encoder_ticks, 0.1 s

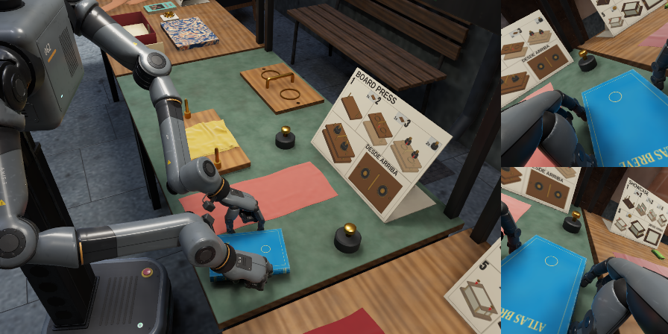R joints 1 46 -21 94 34 -42 33, 550 -357 31, 1 18 -98, 99 -11 -1, 37, tips 15 11 123, 27 85 125, 6 44 73, -13 41 65. L joints 61 -5 -97 55 25 -61 117, 548 -200 30, 3 -18 -98, -98 -19 1, 36, tips 14 -11 123, 27 -83 125, 6 -44 74, -13 -41 65. Torso joints 782. Base. Camera 510 -953 899, 5 76 -65, 100 -8 -1
2057,2572,1808,3122,2431,1566,2424,37,15,11,123,27,85,125,6,44,73,-13,41,65,2742,1994,945,2674,2331,1358,3374,36,14,-11,123,27,-83,125,6,-44,74,-13,-41,65,782,0,0,2048

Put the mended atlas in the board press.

2054,2582,1810,3146,2447,1559,2420,39,17,9,123,27,85,125,6,44,73,-13,41,65,2750,2003,955,2702,2329,1352,3369,39,17,-9,123,27,-85,125,6,-44,73,-13,-41,65,782,0,0,2048
